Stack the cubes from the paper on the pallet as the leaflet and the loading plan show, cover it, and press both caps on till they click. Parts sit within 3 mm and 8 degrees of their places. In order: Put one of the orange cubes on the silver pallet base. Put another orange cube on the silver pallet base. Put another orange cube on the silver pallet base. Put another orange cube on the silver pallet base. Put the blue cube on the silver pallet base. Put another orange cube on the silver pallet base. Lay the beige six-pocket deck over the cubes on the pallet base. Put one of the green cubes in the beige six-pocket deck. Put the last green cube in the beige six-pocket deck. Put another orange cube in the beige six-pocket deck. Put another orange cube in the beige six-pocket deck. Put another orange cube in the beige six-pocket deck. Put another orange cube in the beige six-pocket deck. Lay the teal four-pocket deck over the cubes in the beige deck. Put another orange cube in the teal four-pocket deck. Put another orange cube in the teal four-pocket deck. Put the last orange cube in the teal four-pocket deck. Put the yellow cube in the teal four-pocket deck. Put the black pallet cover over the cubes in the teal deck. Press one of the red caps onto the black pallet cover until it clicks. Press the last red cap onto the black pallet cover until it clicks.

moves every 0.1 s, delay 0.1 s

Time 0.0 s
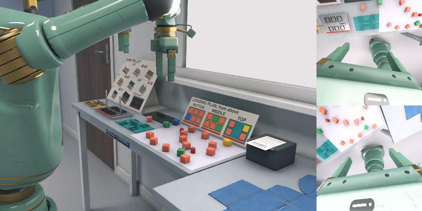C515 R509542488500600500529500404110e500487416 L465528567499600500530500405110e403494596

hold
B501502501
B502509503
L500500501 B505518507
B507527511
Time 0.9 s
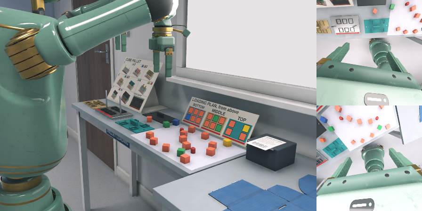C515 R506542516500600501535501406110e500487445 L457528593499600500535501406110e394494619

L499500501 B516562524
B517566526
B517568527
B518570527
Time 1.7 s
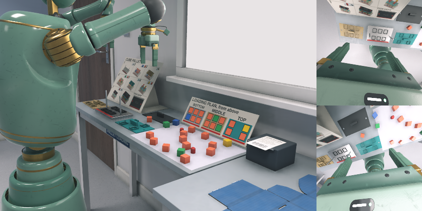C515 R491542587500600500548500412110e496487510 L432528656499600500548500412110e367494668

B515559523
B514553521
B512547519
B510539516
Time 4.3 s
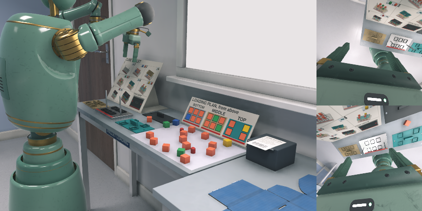C515 R461541638480597510546519413110e487488562 L409528696499600500557500418110e341494706

R458485513506513523500e504507497
R455479514505514527500e505507497
R454473514503516530500e505507497
R455466514501518533500e505508496
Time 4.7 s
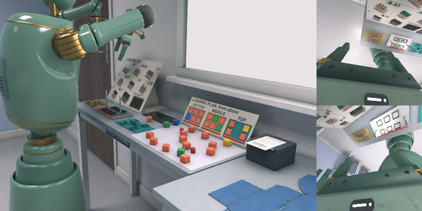C515 R446535643456587522523535409110e488490562 L409528696499600500557500418110e341494706

R457459515499520537500e505508496
R461452515496522540500e505509496
R466445515492523543500e506512495
R475442514489523546500e506512495
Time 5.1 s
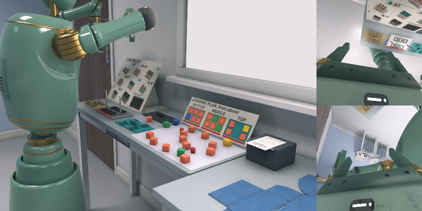C515 R427517650425552540473530409110e490494560 L409528696499600500557500418110e341494706

R486440515485522549500e506513495
R496441516481521551500e506512494
R506445517477521552500
R516452517474520554500
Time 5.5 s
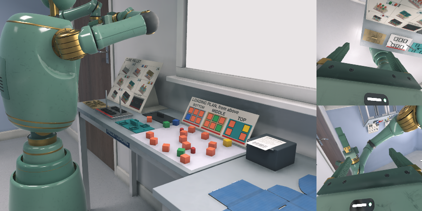C515 R422495656418513556443485419110e492496558 L409528696499600500557500418110e341494706

R524461516472518554500
R531473516469516555500
R534486515467514555500
R534500512465514555500
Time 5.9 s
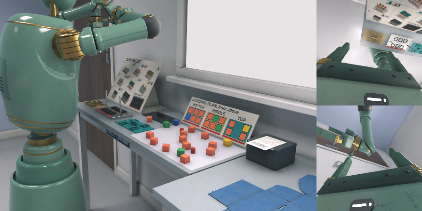C515 R431479663438484577465418454110e494501556 L409528696499600500557500418110e341495706

R531512509465513552500e503511496
R523520507464513547500e502509499
R511526505465512541500e499501504
R500530501465512534500e497496508
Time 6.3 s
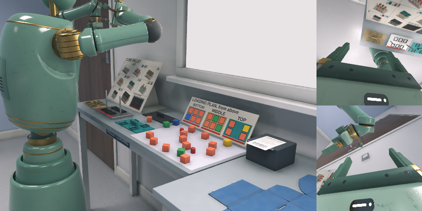C515 R443482668466491594532405503110e495504555 L409528696499600500557500418110e341494706

R495533495465512529500e496493509
R489535487465511525500e495492510
R486536479466510521500e495491508
R484535474467509517500e495491508
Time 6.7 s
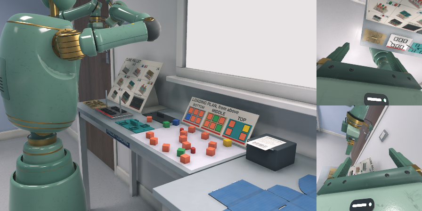C515 R441498665478532592575445537110e493502559 L409528696499600500557500418110e341494706

R484532469468508513500e495492508
R485529466470507509500e495491507
R486524464472506506500e495493508
R487521464474505504500e495495509
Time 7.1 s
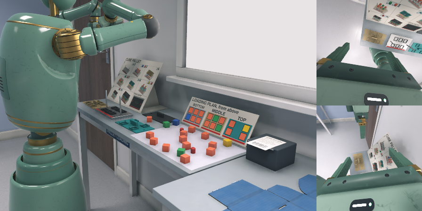C515 R435509654479561576586476544110e492500561 L409528696499600500557500418110e341494706

R489517466477504502500e495493507
R491513468480503500500e496493505
R494510470483502499500e496495505
R496508474486502498500e497496504
